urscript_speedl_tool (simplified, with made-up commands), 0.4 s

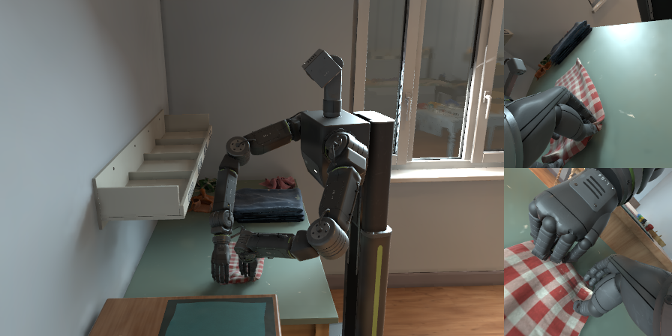R -113 852 1382, 1 100 1, 0 1 -100, 36, tips 13 15 105, 18 63 106, 3 63 105, -10 64 102, -23 66 91. L -18 846 1374, 0 100 0, 0 0 -100, 0, tips 11 -30 105, 16 -42 105, 3 -42 105, -11 -39 103, -23 -40 92. Base. Camera 867, -1 31 95, 100 2 0

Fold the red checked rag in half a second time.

right: speedl(in_tool([0.002, 0.000, 0.014, 0.00, 0.00, 0.00]), a=5)
right: rq_move(142)
right: set_thumb([0.000, 0.000, 0.000])
right: set_index([0.000, 0.000, 0.000])
right: set_middle([0.000, 0.000, 0.000])
right: set_ring([0.000, 0.000, 0.000])
right: set_little([0.000, 0.000, 0.000])
left: speedl(in_tool([0.000, 0.000, 0.000, 0.00, 0.00, 0.00]), a=5)
left: rq_move(255)
left: set_thumb([0.000, 0.000, 0.000])
left: set_index([0.000, 0.000, 0.000])
left: set_middle([0.000, 0.000, 0.000])
left: set_ring([0.000, 0.000, 0.000])
left: set_little([0.000, 0.000, 0.000])
set_base([0.000, 0.000, 0.000])
